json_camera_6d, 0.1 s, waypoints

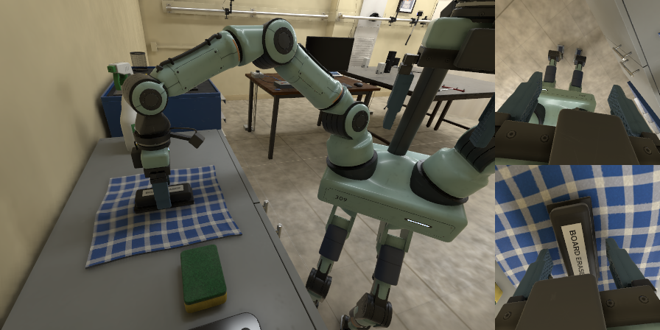R -196 61 538, -4 85 53, -30 -51 80, 76. L 252 -52 312, -4 85 53, -89 -28 37, 94. Camera 382, 4 -85 -53
{"right": {"position": [-0.196, 0.061, 0.538], "rotation": [-0.953, 0.124, -0.276, -0.300, -0.513, 0.804], "gripper": 0.076}, "left": {"position": [0.252, -0.052, 0.312], "rotation": [-0.463, 0.450, -0.764, -0.885, -0.277, 0.373], "gripper": 0.094}}

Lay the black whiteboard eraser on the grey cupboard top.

{"right": {"position": [-0.196, 0.063, 0.539], "rotation": [-0.949, 0.125, -0.288, -0.311, -0.511, 0.801], "gripper": 0.076}, "left": {"position": [0.252, -0.052, 0.312], "rotation": [-0.463, 0.450, -0.764, -0.885, -0.277, 0.373], "gripper": 0.094}}
